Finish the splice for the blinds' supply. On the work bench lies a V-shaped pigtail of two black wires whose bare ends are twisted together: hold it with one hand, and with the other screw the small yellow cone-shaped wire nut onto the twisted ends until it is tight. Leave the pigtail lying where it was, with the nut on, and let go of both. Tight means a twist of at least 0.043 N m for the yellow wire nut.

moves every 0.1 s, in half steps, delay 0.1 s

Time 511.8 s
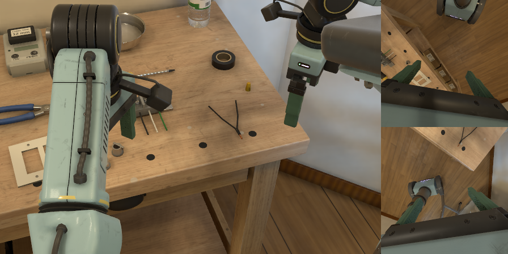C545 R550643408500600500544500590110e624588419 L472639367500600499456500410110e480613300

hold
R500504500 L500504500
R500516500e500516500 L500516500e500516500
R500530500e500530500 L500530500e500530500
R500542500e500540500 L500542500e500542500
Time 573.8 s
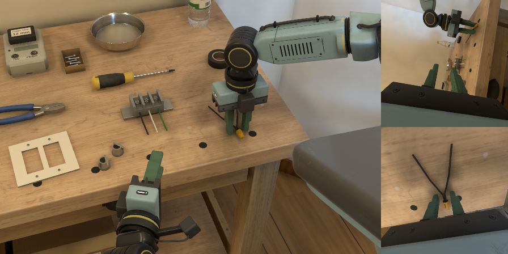C545 R530703450502600494595500531028e596626429 L488673399515501599499600500030e464650275

R500472500
R500456500
R500442500500500500522
R500432500
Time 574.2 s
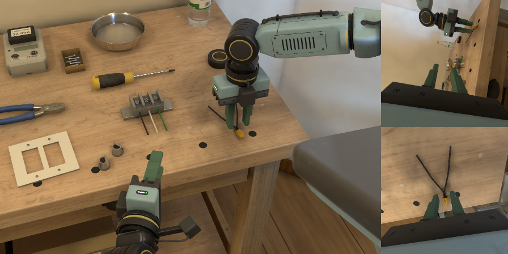C545 R530697450502600494595500532028e597625428 L488673399515501599499600500030e464650275

R498424501
R498420501e501480493
R499428498
R500446500
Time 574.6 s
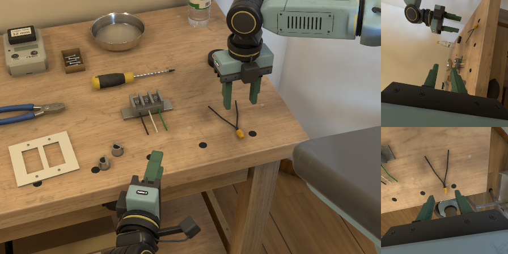C545 R530681450502600494595501532050e598620427 L488673399515500599499600500030e464650275

R498468501
hold
R500498500
hold
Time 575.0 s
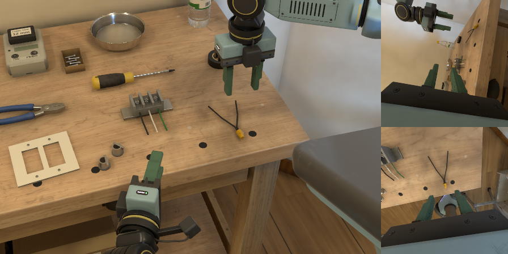C545 R530673450502600494595500532050e598617426 L488673399515501599499600500030e464650275

hold
hold
hold
hold
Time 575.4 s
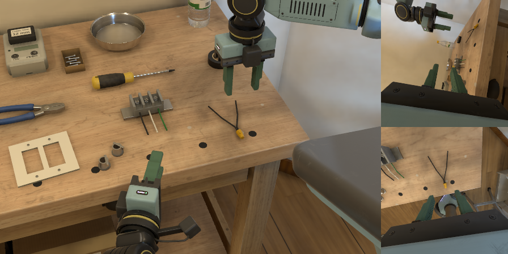C545 R530673450502600494595500532050e598617426 L488673399515501599499600500030e464650275

hold
hold
hold
hold
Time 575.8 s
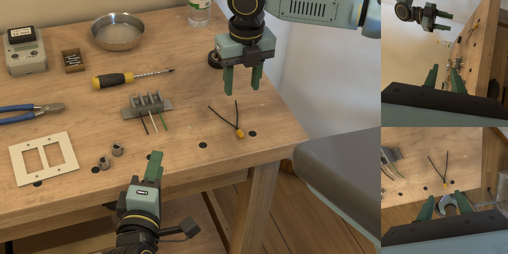C545 R530673450502600494595500532050e598617426 L488673399515501599499600500030e464650275

done
